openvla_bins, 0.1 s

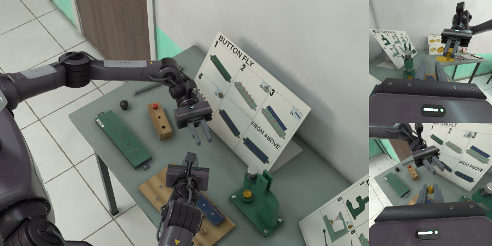R 19 107 1374, 11 -39 91, 99 9 -8, 15. L 56 48 1439, 32 76 -56, -95 26 -19, 24. Base. Camera 1388, 0 -59 -80

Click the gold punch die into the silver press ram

138 120 132 128 128 128 0 128 128 129 128 128 128 55 128 128 128
